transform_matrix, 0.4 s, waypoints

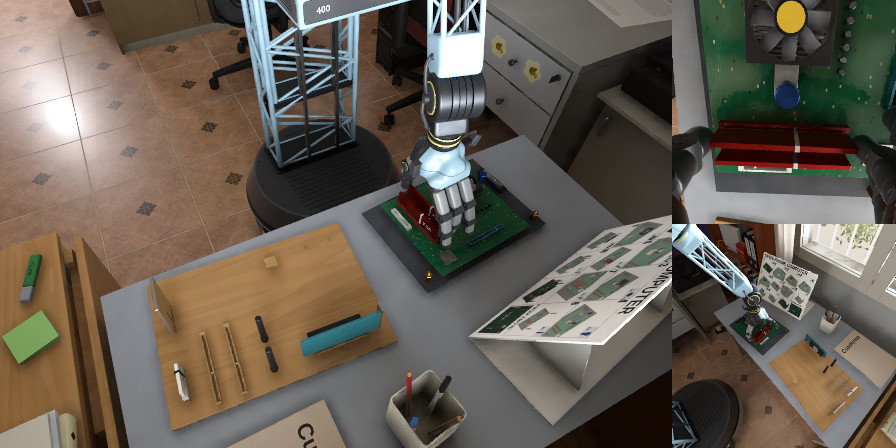R 674 -57 806, 0 0 -100, 100 8 0, 126, tips 0 -76 177, 30 95 176, 0 73 179, -30 96 176. Camera 1146 -508 1552, -55 27 -79, 45 89 -1
matrix: -0.077 0.997 0.000 0.674 0.997 0.077 0.001 -0.057 0.001 0.000 -1.000 0.806; gripper: 0.126; thumb: 0.000 -0.076 0.177; index: 0.030 0.095 0.176; middle: 0.000 0.073 0.179; ring: -0.030 0.096 0.176

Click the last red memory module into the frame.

matrix: -0.084 0.996 -0.001 0.674 0.996 0.084 0.001 -0.056 0.001 -0.001 -1.000 0.797; gripper: 0.111; thumb: 0.000 -0.049 0.179; middle: 0.000 0.030 0.178; ring: -0.030 0.095 0.176
